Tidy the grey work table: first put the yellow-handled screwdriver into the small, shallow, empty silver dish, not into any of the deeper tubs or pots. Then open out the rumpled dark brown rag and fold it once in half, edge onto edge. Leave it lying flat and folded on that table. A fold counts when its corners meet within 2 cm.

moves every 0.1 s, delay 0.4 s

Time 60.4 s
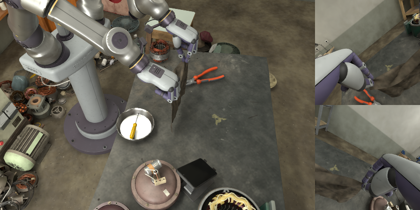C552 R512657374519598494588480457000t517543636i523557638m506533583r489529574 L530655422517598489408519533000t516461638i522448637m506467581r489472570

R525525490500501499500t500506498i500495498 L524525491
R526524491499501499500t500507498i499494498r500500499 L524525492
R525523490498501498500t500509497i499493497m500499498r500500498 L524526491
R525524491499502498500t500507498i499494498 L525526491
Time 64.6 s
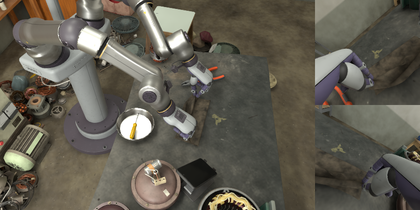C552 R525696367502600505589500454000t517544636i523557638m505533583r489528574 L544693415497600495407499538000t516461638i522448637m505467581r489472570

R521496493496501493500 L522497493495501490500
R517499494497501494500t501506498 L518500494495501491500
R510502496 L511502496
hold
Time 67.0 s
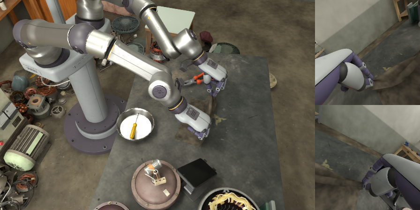C552 R535691363511599500585491448000t517543636i523557638m506533583r489528574 L556689411510599488410515540000t516461638i523447637m506467581r489472570

R488514504505501508500m500500501r500501500 L489514504502502506500
R493507503m500500502r500500501 L494508502
L498502501501500501500
Rr500500501
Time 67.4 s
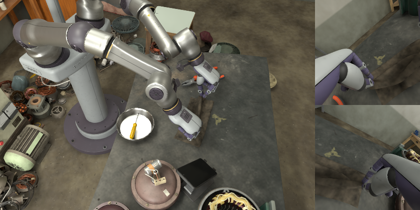C552 R526697367497600509584507447000t517543637i523557638m505533582r489528573 L548695414495600494410498543000t516461638i522447637m505467581r489472570

hold
R500500500m500500502r500500501
hold
hold
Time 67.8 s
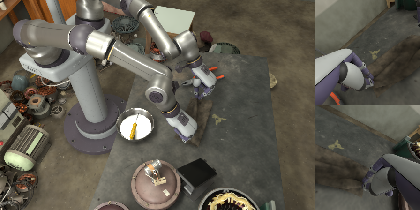C552 R523700368492599512583514446000t517544637i523558638m505533583r489528574 L546698414491600496411494544000t516461638i522447637m506467581r489472570

L496500501500499500500
L491501501501498499500
R500500500 L493505500501498498500
L497509499501498498500
L501510499500498499500
L502510498500498499500
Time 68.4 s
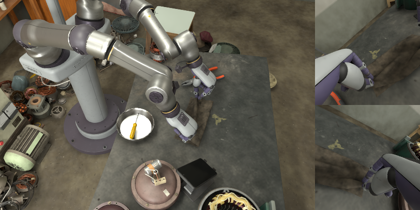C552 R523700368491599512583514446000t517544637i523558638m505533583r489528575 L544698415492600496410494543000t516461638i522447637m505467581r489472570

L502507499
hold
hold
hold
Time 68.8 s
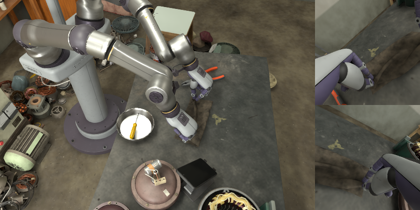C552 R523700368491599512583514446000t517544637i523558638m506533583r489528575 L543701414494600496409496540000t516461638i522447637m506467581r489472570

L499499500t501484495i499509496m500501499r500500502
L498500501t501493497i500498499m500499504r500499508
L498500501t500504498i501486501m500500509r500498515
L498500501t500509499i502480502m500497515r500497515
L498500501t500512500i502483501m500497513
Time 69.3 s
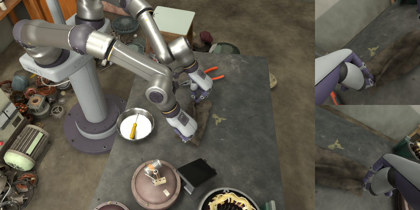C552 R523700368492599512583514446000t517544637i523558638m505533583r489528575 L544703414495600497408496540000t516461638i522447637m505467581r489472570

L498498501t500507500i501493500r500499505
L498491501t500502500m500498504
L498484500
L495481502i500501500
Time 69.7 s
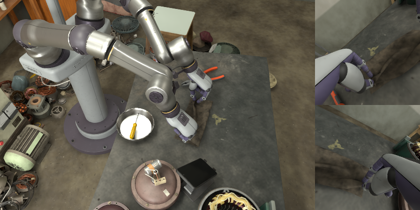C552 R523700368492599512583514446000t517544637i523558638m505533583r489528575 L543703414495600497408496540000t517465637i524432639m505466592r489470585

L492481505
L484484509
L477488512
L476489513
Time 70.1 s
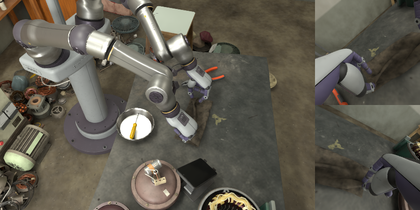C552 R523700368491599512583514446000t517544637i523558638m505533583r489528575 L542698415495600496408497540007t517469637i524428638m506464598r489470588

L480492511
L488495507
L496499502
hold
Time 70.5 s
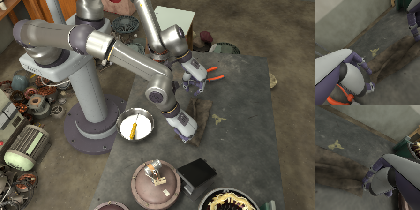C552 R523700368491599512583514446000t517544637i523558638m505533583r489528575 L534691419495600496408497540006t517469637i524429638m506464598r489470588

hold
R497501499501501505500
R494503498501502509500
R494505499501501509500
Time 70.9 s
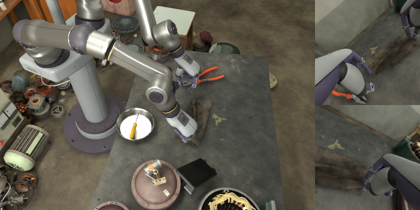C552 R523700368491599512583514446000t517544637i523558638m505533583r489528575 L530689421495600496408497540006t517469637i524429638m506464598r489470588

R495504499501501507500
R497505500501500504500
R499505501
R502505500500500500500
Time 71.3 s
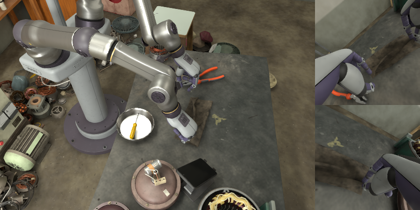C552 R521701367484598513581521445000t517544637i523558638m506533583r489528575 L530689421495600496408497540006t517469637i524429638m505464598r489470588

R504504498499501499500
R505504498499501498500
R504504499499500498500
R503502499
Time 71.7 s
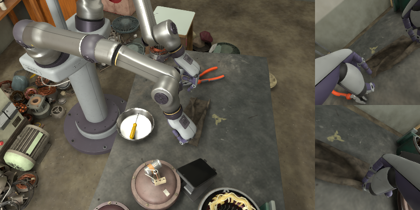C552 R520703367479597515580526445000t517544637i523558638m505533583r489528575 L530689421495600496408497540006t517469637i524429638m506464598r489470588

R501500499
hold
hold
hold
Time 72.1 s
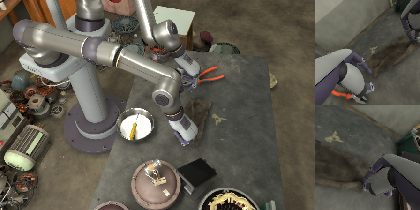C552 R521705367481597513580523445000t517544637i523558638m506533583r489528575 L530689421495600496408497540006t517469637i524429638m506464598r489470588

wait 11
R498500500499500499500 L510502495499500495500
R496499501499499498500 L521504490498500490500
R495499502499498498500 L527507487497500487500
R496500502498498498500 L530507485496500484500
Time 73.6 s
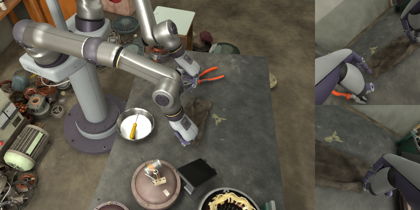C552 R522705367481597513580523445000t517544637i523558638m506533583r489528575 L530689421495600496408497540006t517469637i524429638m505464598r489470588

R496500502498499498500 L529508486495500484500
R496501502499499498500 L525508488496500486500
L521511491497500492500
R499500500 L517513492498500497500
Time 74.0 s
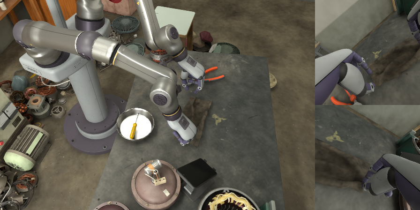C552 R520705367483598511582520446000t517544637i523558638m505533583r489528575 L540691416510599493409512540006t517469637i524429638m505464598r489470588

L510509496
L503503498
hold
hold
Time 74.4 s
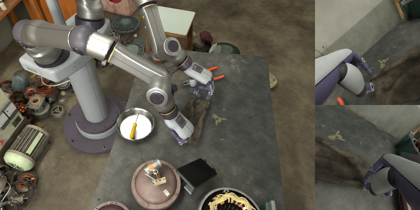C552 R519705367485598509583517446000t517544637i523558638m506533583r489528575 L551695412526596489412528539006t517469637i524429638m506464598r489470588

hold
R501497500501501501500
R502494501502503503500
R501493503503503504500
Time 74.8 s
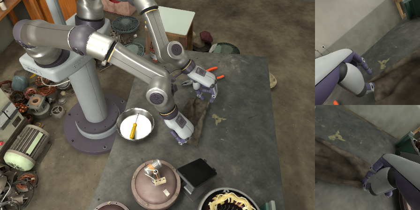C552 R519705368485598510583517447000t517544637i523558638m506533583r489528575 L552697411526596488412529538006t517469637i524429638m505464598r489470588

R498493503503503504500
R495497503502503503500
R495500503501502502500
R497500501
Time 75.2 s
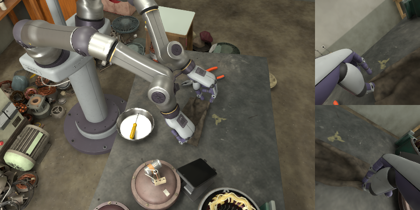C552 R519703368482598513580522444000t517544637i523558638m505533583r489528575 L552697411526596488412529538006t517469637i524429638m506464598r489470588

hold
hold
hold
R500503500
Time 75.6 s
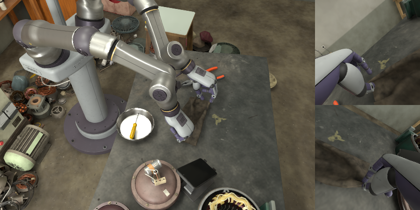C552 R517702369480597515578525442000t517544637i523558638m505533583r489528575 L552697411526596488412529538006t517469637i524429638m505464598r489470588

R501505499
R502505498500499500500
R503504498499498498500
R504502498498497497500
R505502498498497497500
R505502498498497497500
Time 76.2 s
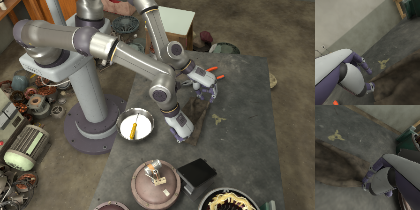C552 R518703369480597515578526443000t517544637i523558638m506533583r489528575 L552697411526596488412529538006t517469637i524429638m506464598r489470588

R504502497498497498500
hold
R501500500500500499500
hold
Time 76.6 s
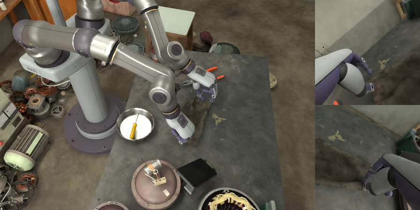C552 R520704368483598512581521446000t517544637i523558638m506533583r489528575 L552697411526596488412529538006t517469637i524429638m506464598r489470588

hold
hold
Rt500504499i499496499r500500501
Rt500498500i500502500m500500507r500501506
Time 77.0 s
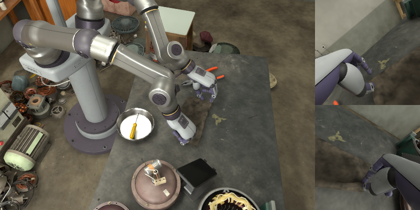C552 R521705368484598511583519447000t517544637i523558638m506533583r489528575 L552697411526596488412529538006t517469637i524429638m506464598r489470588

Rt500490500i501509500m500502508r500502510
Rt500488500i501513500m500503513r500502510
Rt499489500r500502508
Rm500501507
Rm500501504
Rr500500501
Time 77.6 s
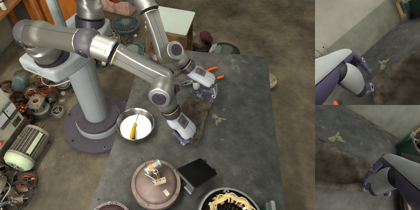C552 R521705368484598511583519447000t518540637i523563638m505534588r489530582 L552697411526596488412529538006t517469637i524429638m506464598r489470588

hold
R499501500
R499500500
hold
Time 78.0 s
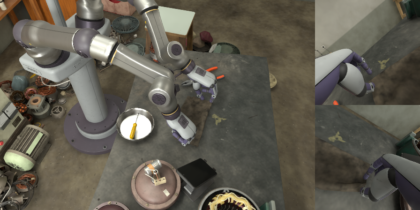C552 R521705368484598511583519447006t517531637i524571638m506536598r489531588 L552697411526596488412529538006t517469637i524429638m505464598r489470588

R501495500
R501488500
R503485500499499499500
R505489500498497497500
R507494500497495494500
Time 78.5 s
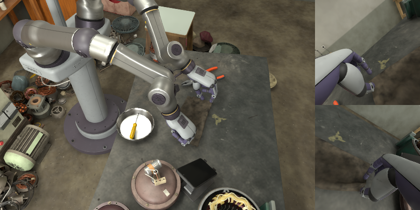C552 R520704368484598511583519447007t517531637i524571638m506536599r489531588 L552697411526596488412529538006t517469637i524429638m505464598r489470588

R508496499497492491500
R510498499496491489500
R511499499495491488500
R512500500495491488500
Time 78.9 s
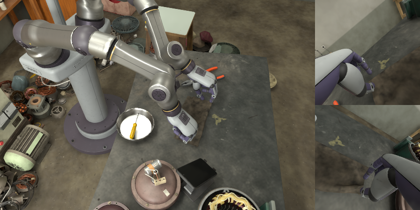C552 R522699367487599508585515449007t517531637i524571638m506536599r489531588 L552697411526596488412529538006t517469637i524429638m505464598r489470588

R512500499496491488500
R511500499496492489500
R509501499496494491500
R507500500497495494500
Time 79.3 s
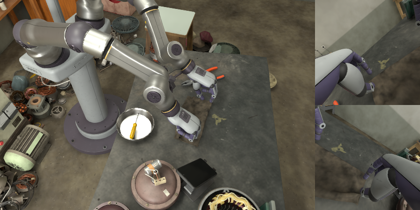C552 R528699367503600501592498461007t517531637i524571638m505536599r489531588 L552697411526596488412529538006t517469637i524429638m506464598r489470588

R503500500499498497500
hold
hold
hold
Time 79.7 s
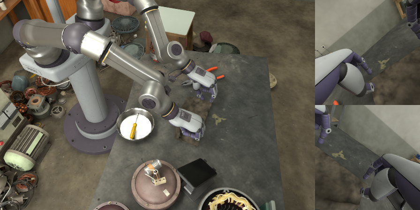C552 R533699366518598495594482472007t517531637i524571638m506536599r489531588 L552697411526596488412529538006t517469637i524429638m506464598r489470588

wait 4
R499502500500499499500 L500501500
R499507501499498498500 L500505500
R499510501499498497500 L500508500
R499510501499498496500 L500508500
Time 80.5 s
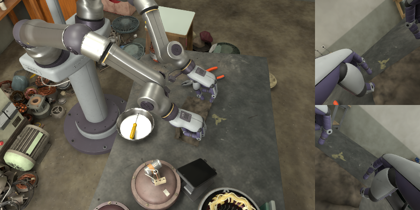C552 R533698366519598495594480473007t517531637i524571638m505536599r489531588 L552697411526596488412529538006t517469637i524429638m506464598r489470588

R499507500499499497500 L500506500
R499505500
L500502500
R500502500
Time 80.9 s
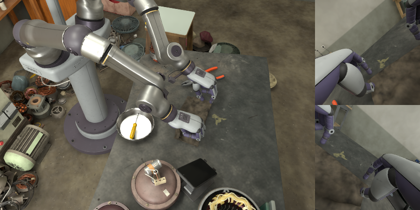C552 R533701367523597495594476476007t517531637i524571638m505536599r489531588 L552699411526596488412529538006t517469637i524429638m505464598r489470588

L500502501
R500502500
R501502499 L501501500
R503502499 L503502499
